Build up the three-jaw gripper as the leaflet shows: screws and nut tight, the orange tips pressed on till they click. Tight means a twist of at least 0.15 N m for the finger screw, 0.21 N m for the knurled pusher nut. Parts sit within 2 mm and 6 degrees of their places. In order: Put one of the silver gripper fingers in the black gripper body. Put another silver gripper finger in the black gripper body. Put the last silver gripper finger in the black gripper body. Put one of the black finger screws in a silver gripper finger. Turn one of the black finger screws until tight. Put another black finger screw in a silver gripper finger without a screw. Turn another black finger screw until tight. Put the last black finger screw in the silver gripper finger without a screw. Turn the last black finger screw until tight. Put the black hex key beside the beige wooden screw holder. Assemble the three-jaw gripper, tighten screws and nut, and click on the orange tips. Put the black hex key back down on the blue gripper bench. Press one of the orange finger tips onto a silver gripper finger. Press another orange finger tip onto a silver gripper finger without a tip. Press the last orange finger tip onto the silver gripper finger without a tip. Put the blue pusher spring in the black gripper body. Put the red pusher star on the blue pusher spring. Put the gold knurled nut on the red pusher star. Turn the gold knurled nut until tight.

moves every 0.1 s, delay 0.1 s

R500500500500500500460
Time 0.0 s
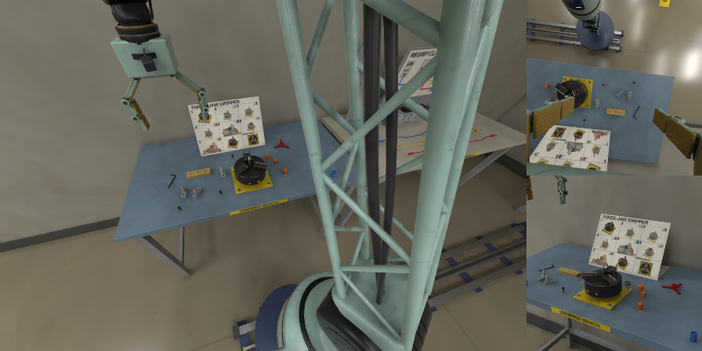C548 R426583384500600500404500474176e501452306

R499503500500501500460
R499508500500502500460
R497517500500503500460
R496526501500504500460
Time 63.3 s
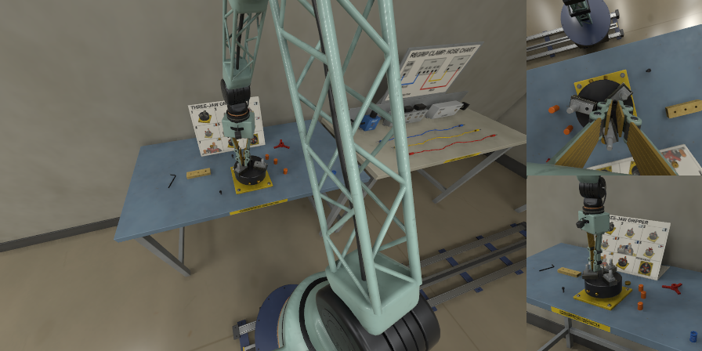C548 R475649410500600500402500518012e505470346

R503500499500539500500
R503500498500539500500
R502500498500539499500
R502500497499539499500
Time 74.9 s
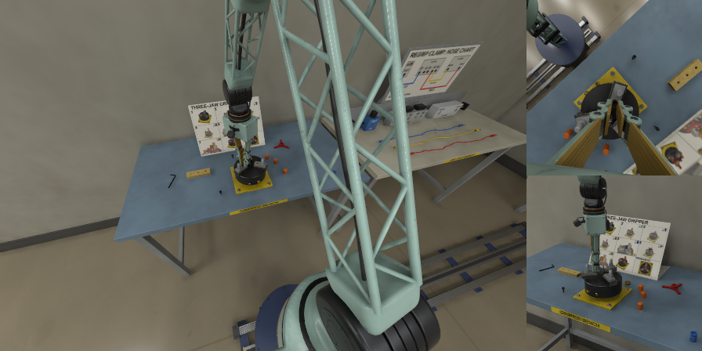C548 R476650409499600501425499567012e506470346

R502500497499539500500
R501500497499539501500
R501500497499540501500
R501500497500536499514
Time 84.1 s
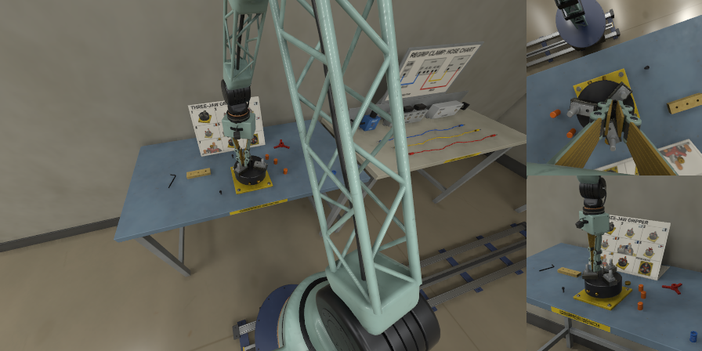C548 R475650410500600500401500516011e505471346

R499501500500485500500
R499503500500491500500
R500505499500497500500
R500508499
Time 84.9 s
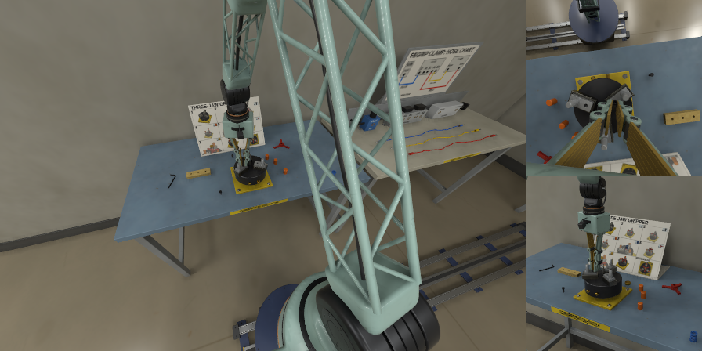C548 R474650410500600499400500499011e505471347

R500514499501501500500
R501514499500508500500
R502514499500515500500
R502514499501519500500
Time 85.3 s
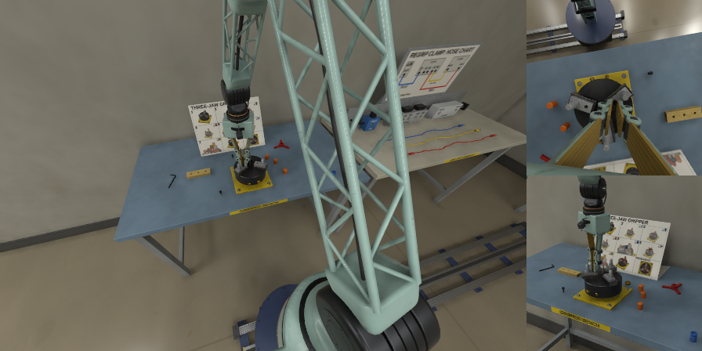C548 R474650410500600499400500506011e505471347

R502514499501520499500
R502514499501520499500
R502513499500519500500
R501510499500512500500
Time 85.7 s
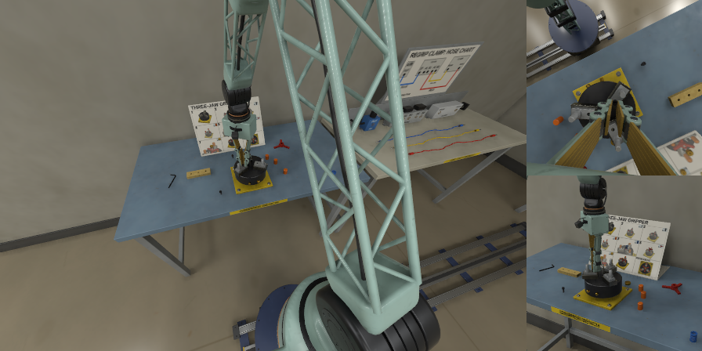C548 R475650410499600500406499534012e505471347

R500507499
R500503499
R500500499501501500500
hold
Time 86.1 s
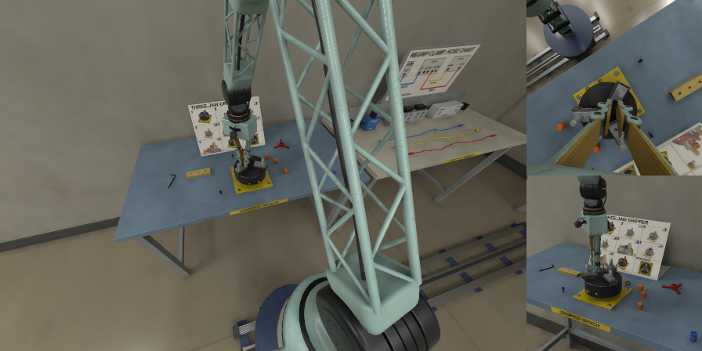C548 R476650410500600501408500540012e505470346

hold
R500500500499501500514
R500499500500501499507
hold
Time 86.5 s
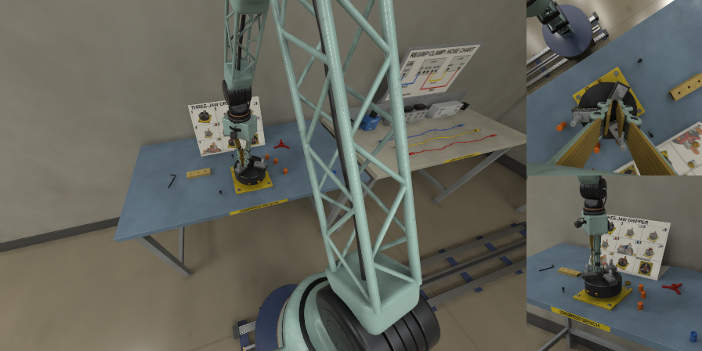C548 R475650410500600500409500541016e506470347

R501499499500500500500
hold
hold
hold
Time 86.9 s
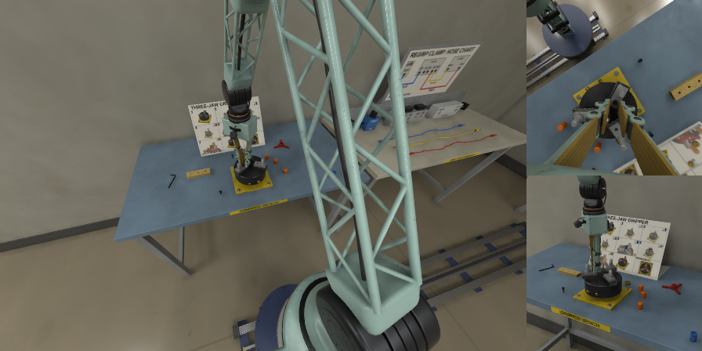C548 R476650410500600501409499541020e506470346

hold
hold
hold
R499500500500493500500
R498500500500486500500
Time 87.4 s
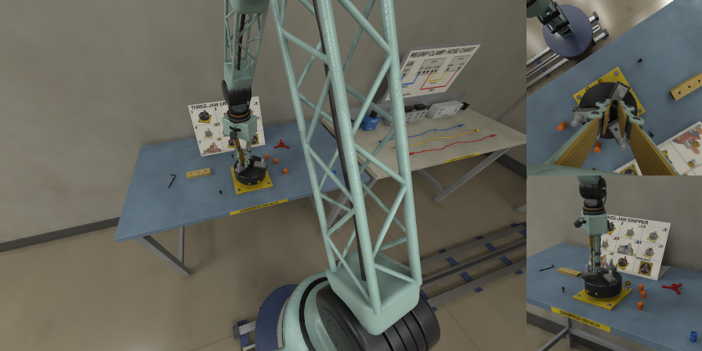C548 R476650410500600500408500540019e506470346

R498500501500484500500
R499500501500484500500
R499500500500484500500
R499500500500485500500
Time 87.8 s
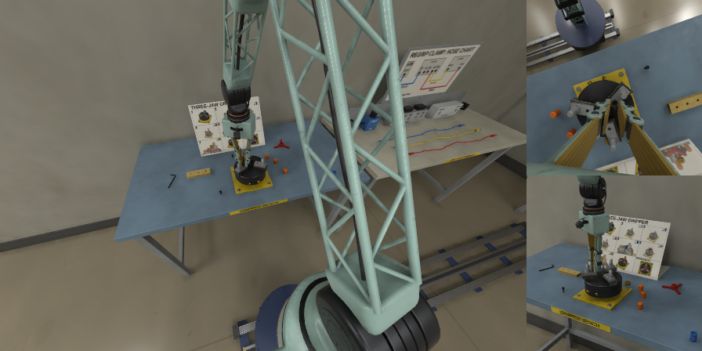C548 R475650410500600500401500513019e505470346

R499500500500491500500
hold
hold
R500500500500500500481
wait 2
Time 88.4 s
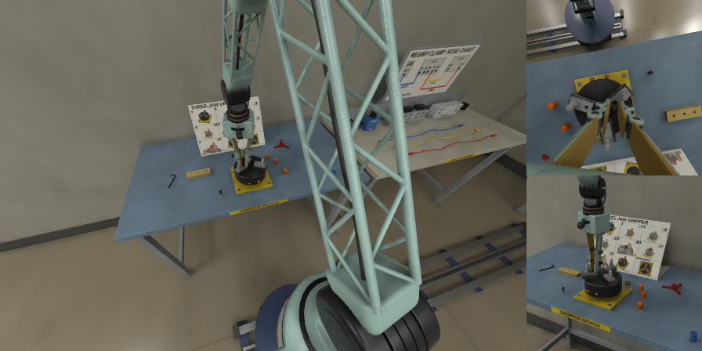C548 R475650410500600500400500504019e505470346

hold
hold
hold
R500501500
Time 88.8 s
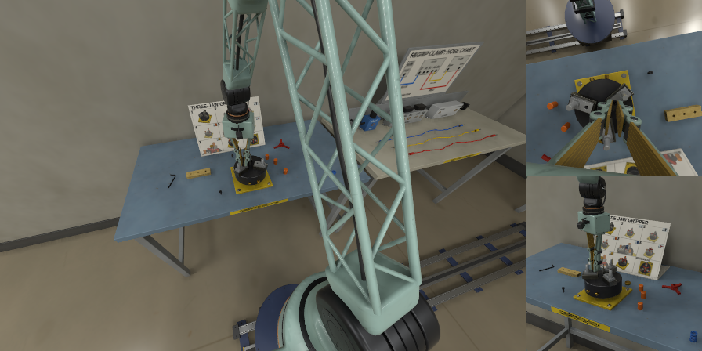C548 R475650410500600500400500504011e505471346

R500503500
R500506500
R500509500
R500512500
R500515500
R500518500501501500500
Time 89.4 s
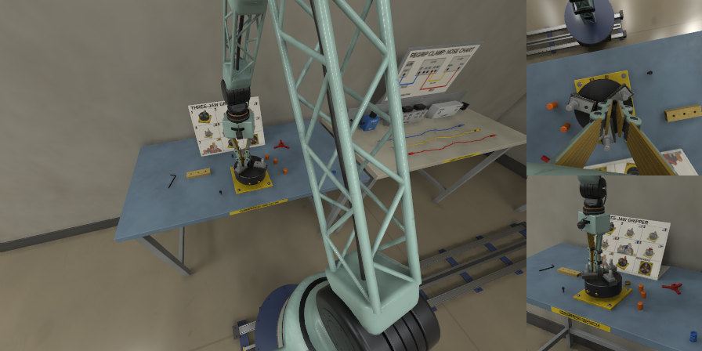C548 R474650410500600499400500505011e505471347

R501518500501507500500
R501518500501513500500
R502518500501515499500
R502517499501516499500
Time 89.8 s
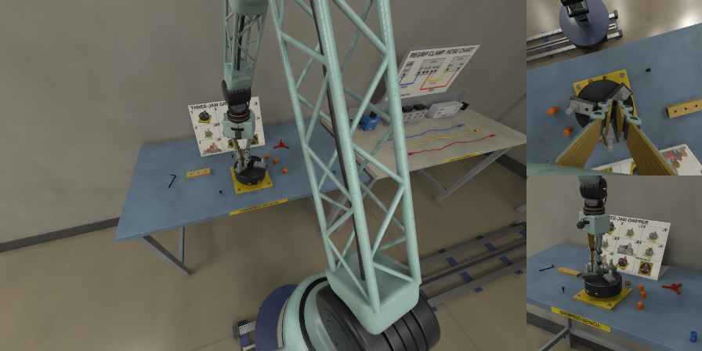C548 R475650410499600499401499515011e505471348

R502517499501517499500
R501516499501516500500
R501513499500511499500
R501508499
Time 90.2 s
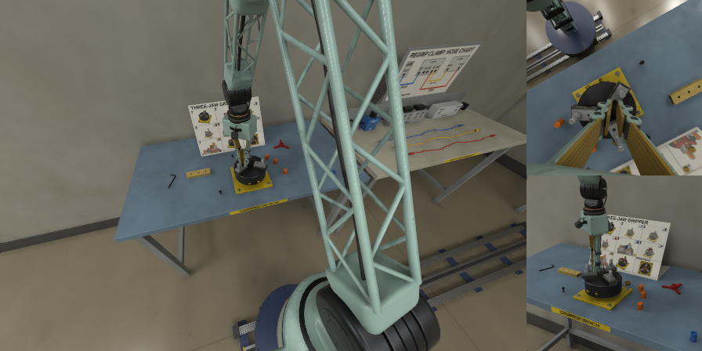C548 R475650410499600500407499537012e505471347

R500503499
R500500499
R500499499
hold
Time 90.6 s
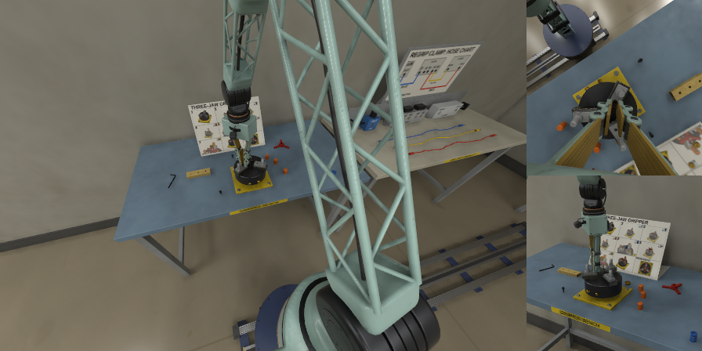C548 R476650410500600500409500541012e505471346

hold
R500499500500500500515
R500499500500500500507
hold
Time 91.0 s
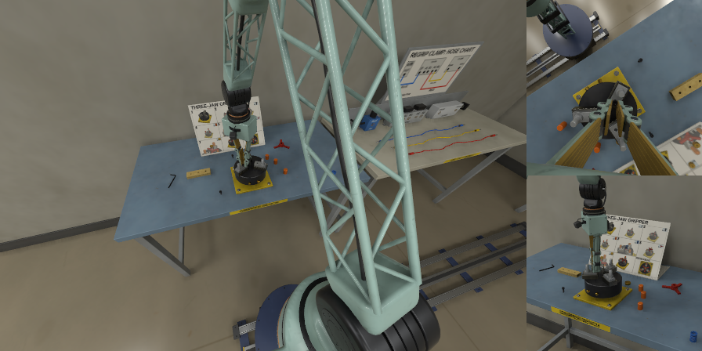C548 R476650410500600500409500541023e505470346

R500499500
R500500500
hold
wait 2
R500496500
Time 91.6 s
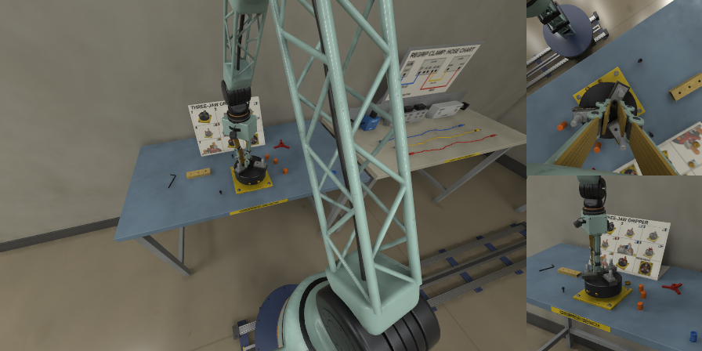C548 R476650410500600500409500541019e505470346

R500491500
R500483500500498500500
R499476499500495500513
R495470496500491500500
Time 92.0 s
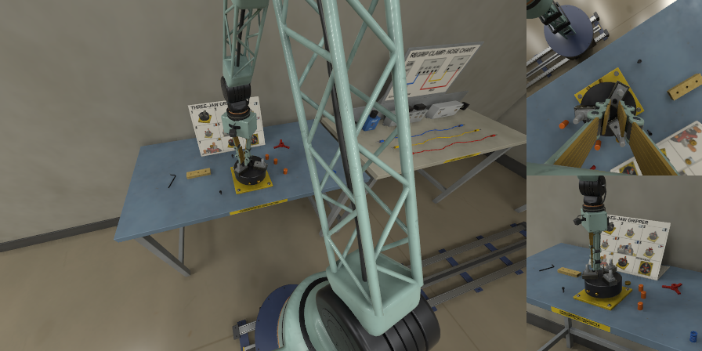C548 R476646410500600501408500540019e507468344

R489470492500486500500
R482480488499481500500
R477493484499477500500
R471511481499474500500
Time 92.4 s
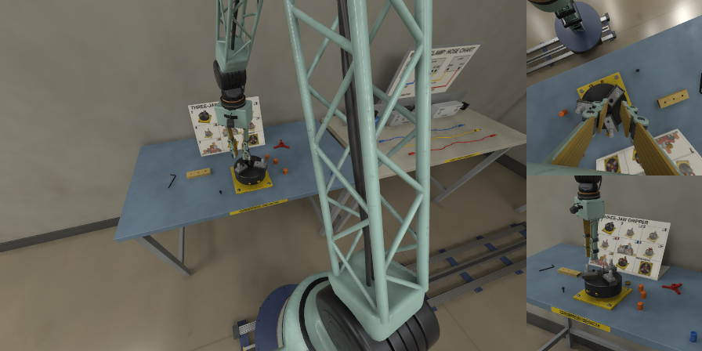C548 R470634406500600501401500515032e506462334

R467525478499473500500
R465537477499473500500
R467543477500474501500
R471543479500476501500
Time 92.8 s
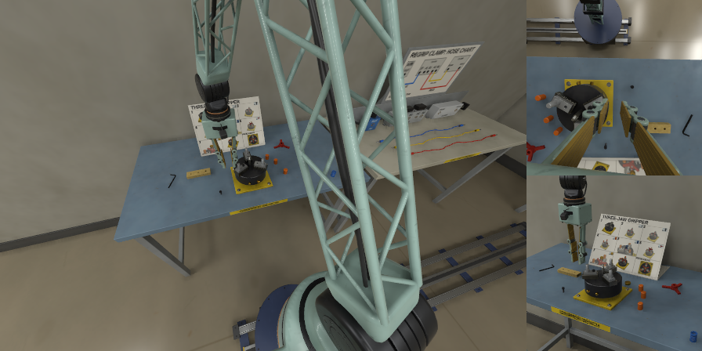C548 R455646396501600500403501474032e493469337

R475540482500478501500
R480534485500483502500
R485529489500488502500
R491523494500493502500
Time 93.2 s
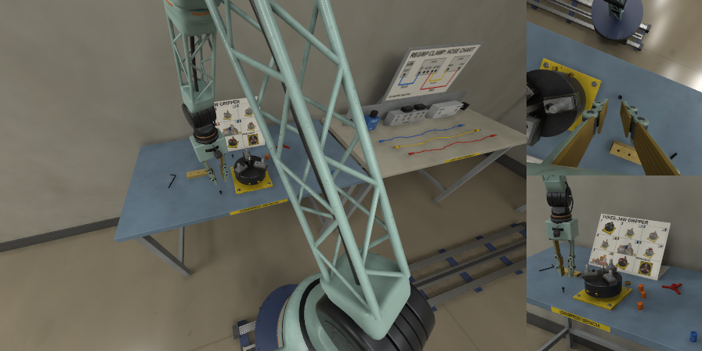C548 R446661389501600500415501448032e483476340

R496518497499496502500
R499511499
R500508500500500501500
R500506500
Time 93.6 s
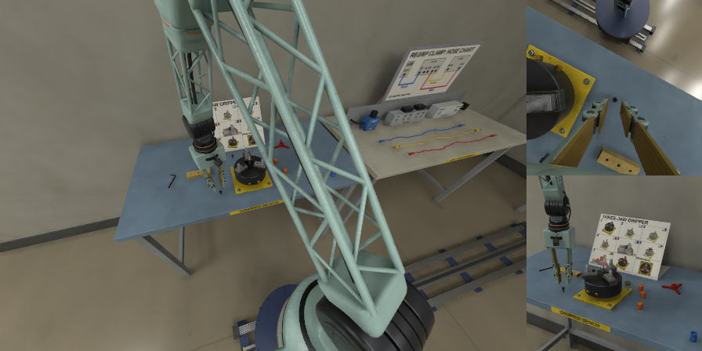C548 R443669387500600500419500441032e478481344

R500504500
hold
hold
hold
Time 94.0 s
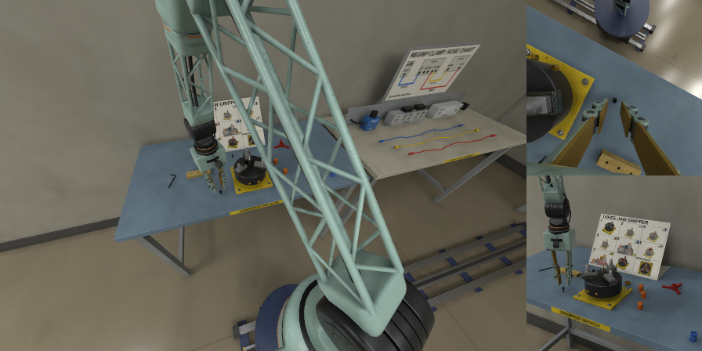C548 R443671387500600500419500442032e478482345

R500502500
R500505500
R500508499
R500509499
R500507500
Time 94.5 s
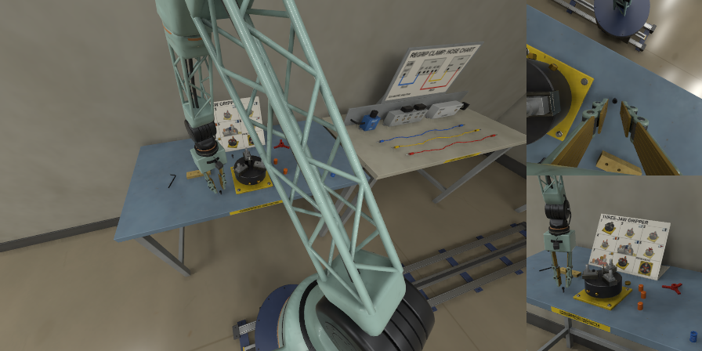C548 R443673387500600500419500442032e477483346

R500505500
hold
hold
hold
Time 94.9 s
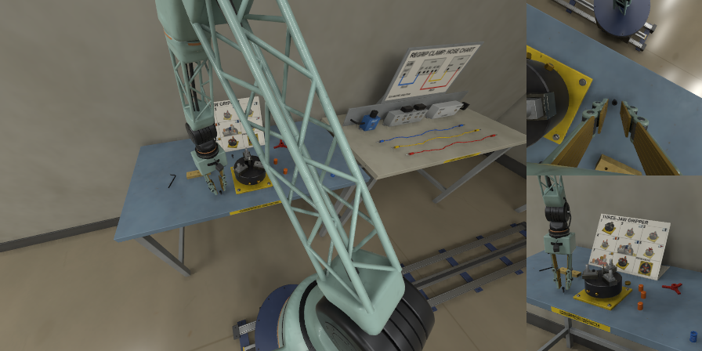C548 R443675387500600500419500442032e476485347

R501500500500501500468
hold
R500500500
hold
hold
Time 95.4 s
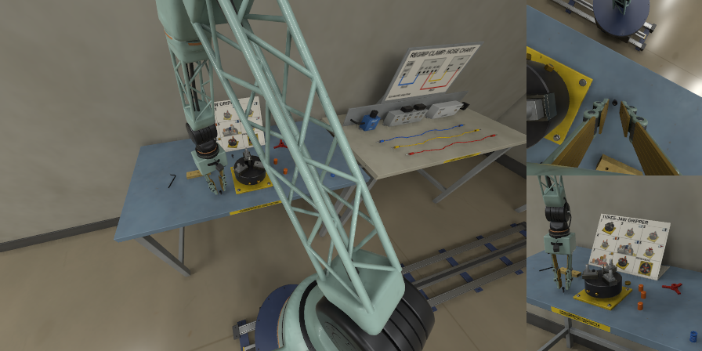C548 R444675387500600500418500443023e476484347

hold
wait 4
R500497500
R500493500500499500500
R502485501500496500500
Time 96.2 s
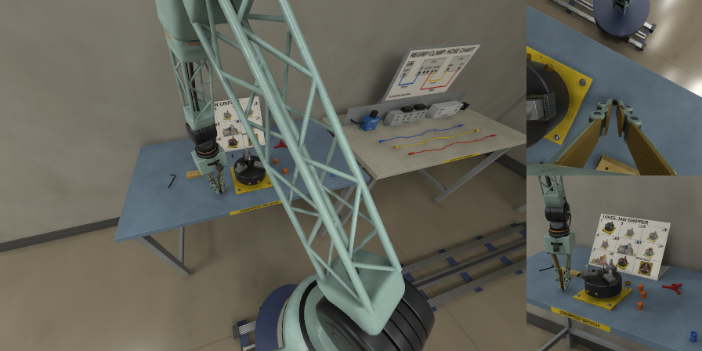C548 R443675387500600500418500443012e476484346

R505477502500492500500
R508466504500487499500
R511458506500482499500
R514451507499476499500
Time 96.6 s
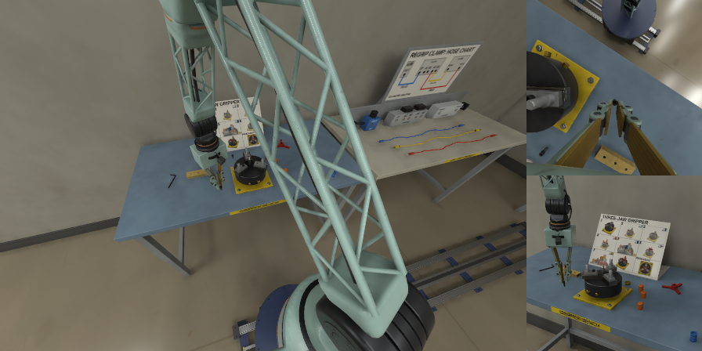C548 R445665388499600501426500433012e482477342

R517448509499471499500
R520449511499469499500
R523453513499468499500
R529464515499468499500
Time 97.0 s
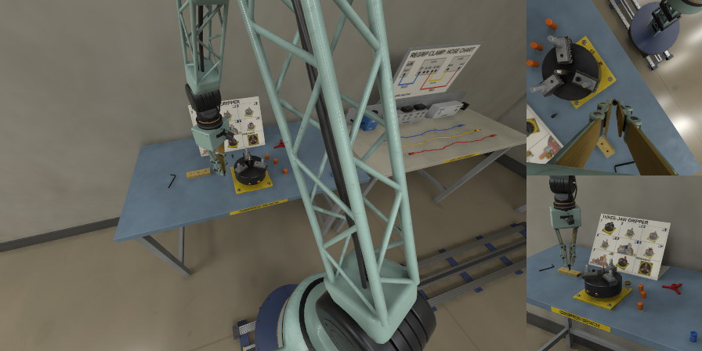C548 R454640392499600501466500406012e499463330

R534477517500468498500
R539492521500468498500
R542502523500469499500
R544511524500471499500
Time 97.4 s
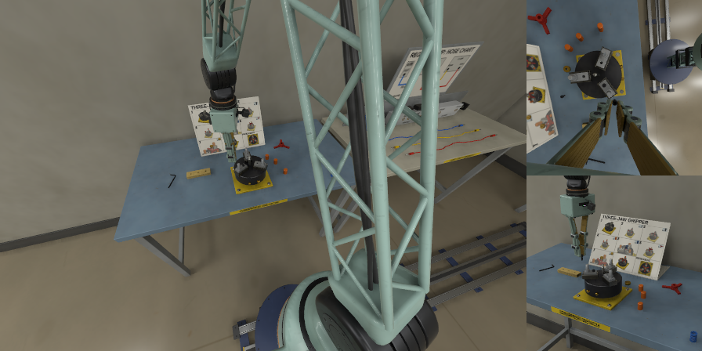C548 R469632400499600499515500401012e509460332

R543515522501473499500
R536516519501478498500
R528515514501483498500
R517513509502489498500
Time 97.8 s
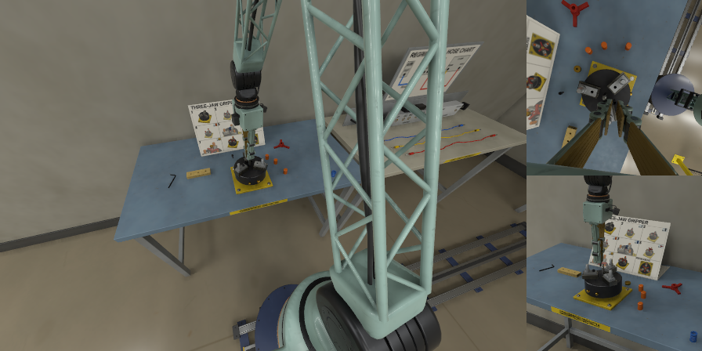C548 R485637408498600498548499412012e515463339

R509511504502495498500
R503509502501498499500
R500507501
R500505500
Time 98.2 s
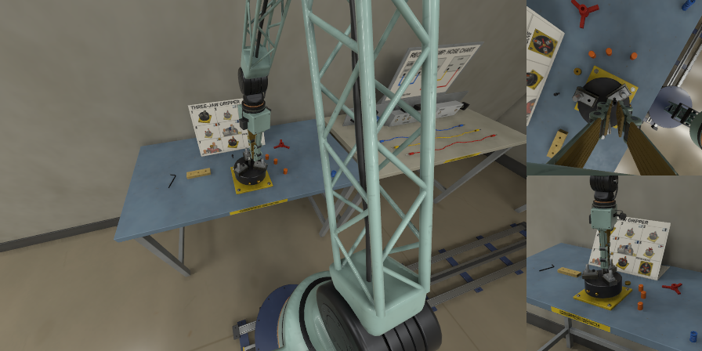C548 R490642411500600499557499418012e516466343

R499503500
R500501500
hold
hold
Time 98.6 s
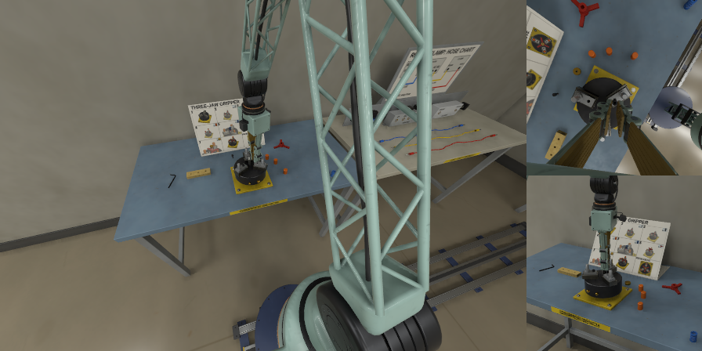C548 R490644411500600499557499418012e515466344

hold
R500501500
R500502500
R500503500
R500504499
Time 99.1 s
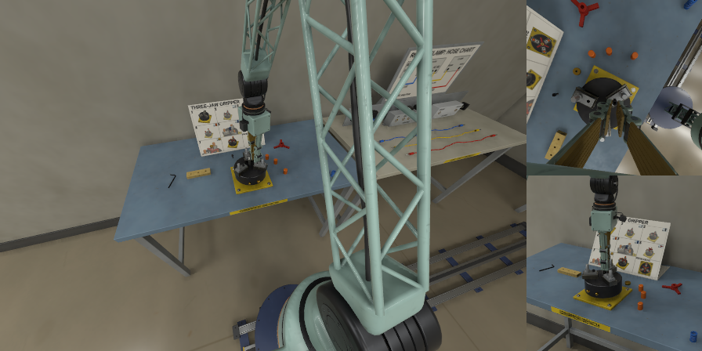C548 R490644411500600499557499418012e515466344

R499505499
R499505500
R500505500
R501505500
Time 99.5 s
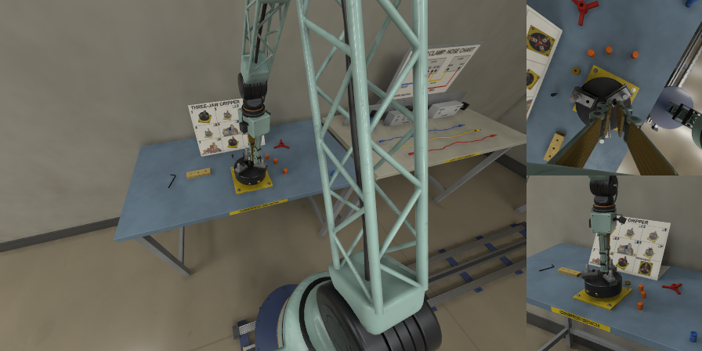C548 R490646411500600499557499418012e515467345

R500506500
R500506500
R500505500
R500503500
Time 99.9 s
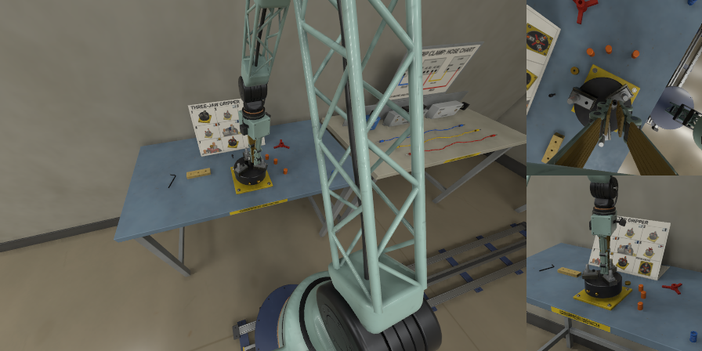C548 R490648411500600499557499418012e514468347

hold
hold
R499501501501516500500
R499500502501533500500
